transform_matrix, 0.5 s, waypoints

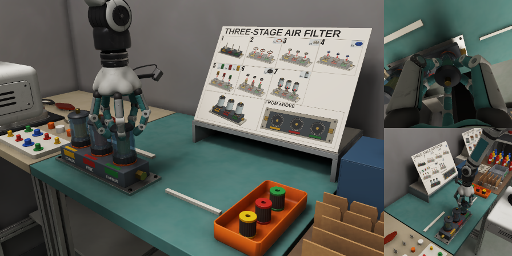R 381 -13 129, 0 0 -100, -97 -26 0, 50, tips 0 -34 147, 31 -10 146, 19 27 147, -19 27 146, -32 -10 146. Base. Camera -79 -615 391, 72 61 -33, 64 -77 -3
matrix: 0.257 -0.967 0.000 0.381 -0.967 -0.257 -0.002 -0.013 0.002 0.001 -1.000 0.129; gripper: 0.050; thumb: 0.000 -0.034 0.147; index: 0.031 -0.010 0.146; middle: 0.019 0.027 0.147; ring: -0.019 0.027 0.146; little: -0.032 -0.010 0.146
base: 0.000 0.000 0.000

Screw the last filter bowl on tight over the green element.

matrix: 0.482 -0.876 -0.001 0.382 -0.876 -0.482 -0.004 -0.013 0.003 0.002 -1.000 0.130; gripper: 0.059; thumb: 0.000 -0.039 0.147; index: 0.037 -0.012 0.146; middle: 0.023 0.031 0.147; ring: -0.022 0.031 0.146; little: -0.037 -0.011 0.146
